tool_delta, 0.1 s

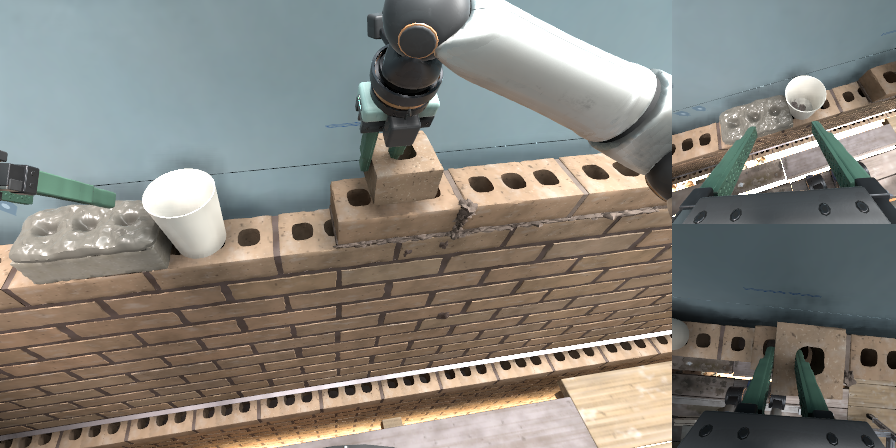R 59 321 386, -5 94 34, 99 0 16, 27. L -287 261 256, 4 82 57, 100 0 -6, 80. Camera 1375, 0 77 64, 100 0 0

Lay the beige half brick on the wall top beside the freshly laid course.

R502453498499501499474 L500500499500500500500
